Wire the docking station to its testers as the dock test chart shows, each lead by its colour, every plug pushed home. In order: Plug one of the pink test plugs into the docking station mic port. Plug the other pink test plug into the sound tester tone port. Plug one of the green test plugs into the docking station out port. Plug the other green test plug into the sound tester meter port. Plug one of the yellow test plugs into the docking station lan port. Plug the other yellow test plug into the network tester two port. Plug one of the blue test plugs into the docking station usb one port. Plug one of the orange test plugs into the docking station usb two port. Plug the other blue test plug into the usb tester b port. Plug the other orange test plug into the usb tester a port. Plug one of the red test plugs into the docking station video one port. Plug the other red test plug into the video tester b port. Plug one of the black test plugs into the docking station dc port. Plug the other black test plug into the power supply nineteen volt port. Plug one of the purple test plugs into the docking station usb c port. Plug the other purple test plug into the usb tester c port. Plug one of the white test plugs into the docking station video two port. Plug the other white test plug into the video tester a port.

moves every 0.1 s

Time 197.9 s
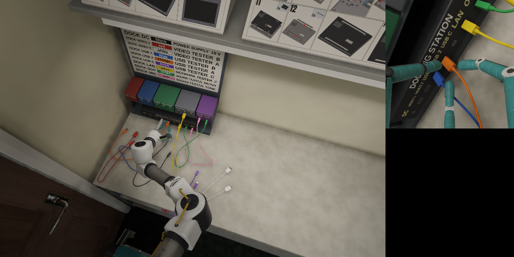C562 R463759389523563574480578441029t500479700i518510700m482511699e499679270

R497493496m501500500
hold
hold
hold
R492492489499504501500t500502499i499499499
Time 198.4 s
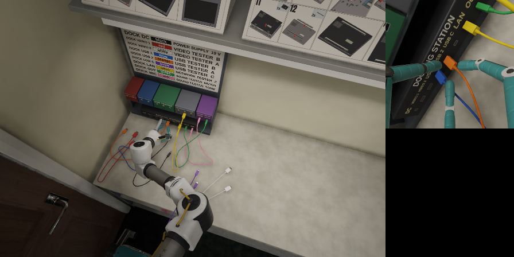C562 R463757388523563574480578440028t500479700i518510700m482510699e500678270

R486485477498509502500t500509497i489494496m509494497
R479479465496514503500t500503500i498498500m502499500
R476479457495518503500t500504499i495497499m505497499e493492507
R472482453494520504500t500513496i484491494m517490494
R469486451494521504500t500499501i502501501m499500501
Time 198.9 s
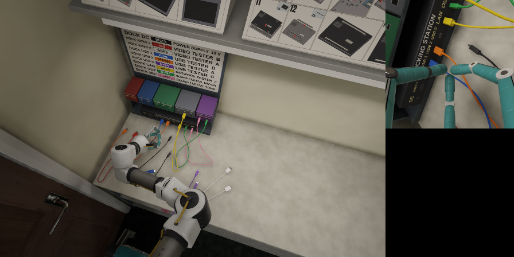C562 R454750371535568564463573443000t500492696i505502696m495502696e498675272

R468491451494521504500
R468495451494521504500
R469500452494521504500
R470503452494521504500m499501500
R470505453495521504500e474516506
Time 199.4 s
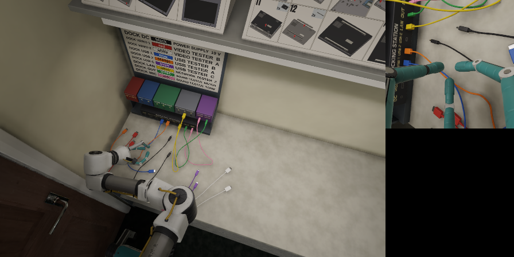C562 R442750349547576545441565452020t500483700i514508699m486508699e488681275

R470506454495521505500e474504510
R470507456495520504500e474493513
R472506459495518504500e476486514
R475505464495516503500e479486512
R480503471496513503500e485487509
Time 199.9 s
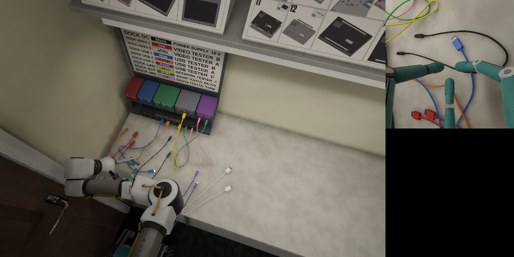C562 R430753330552581526426558466020t500483700i514508699m486508699e477679280

R487501482497508502500e490492506
Re496495503
hold
hold
R507506502500505500500t500498500i502502500m498501500e501491502
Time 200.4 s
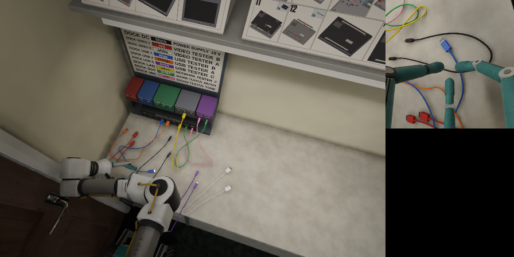C562 R428754326552583522423556469020t500483700i514508699m486508699e475677282

R517513505500510500500e502483504
R528521509500515500500e502478505
R532524511500517500500e502480504
R531524510500516500500e503491501
R526521508500513500500e504502498
